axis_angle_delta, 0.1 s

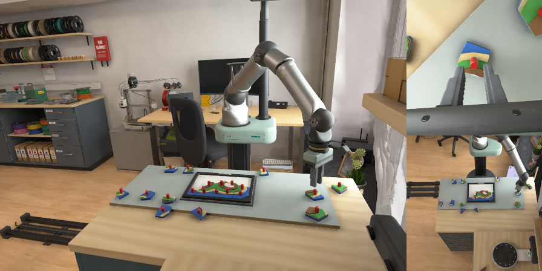R 551 343 76, 0 0 -100, 77 -63 0, 24. Base. Camera 1441 170 544, -92 -24 -31, -23 97 -6

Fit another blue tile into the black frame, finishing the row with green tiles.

position: 0.0 0.0 -0.4; gripper: 2.3
base: 0.0 0.0 0.0
